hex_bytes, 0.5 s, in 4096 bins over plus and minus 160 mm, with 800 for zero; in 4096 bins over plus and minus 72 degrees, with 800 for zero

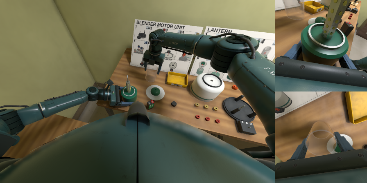R 91 464 489, 0 100 0, 91 0 -41, 74. L -44 526 334, 91 38 17, 19 0 -98, 90. Base. Head 0 55. Camera 550, 0 82 57, 100 0 0

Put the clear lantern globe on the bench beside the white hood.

8098098978008008005BD800800800800800800456800800800800800
